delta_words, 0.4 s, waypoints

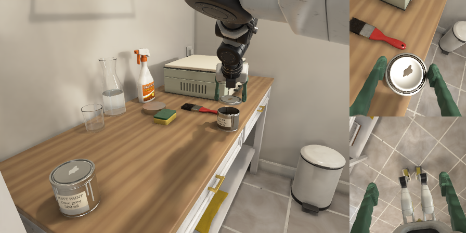R 529 49 479, 0 100 0, 97 0 25, 124. L 204 287 804, 16 79 59, 96 0 -26, 85. Camera 415, -1 42 91, 100 3 0

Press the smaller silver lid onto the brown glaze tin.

R right 0 L left 3 down 33 near 2 tipaway 0 close 13
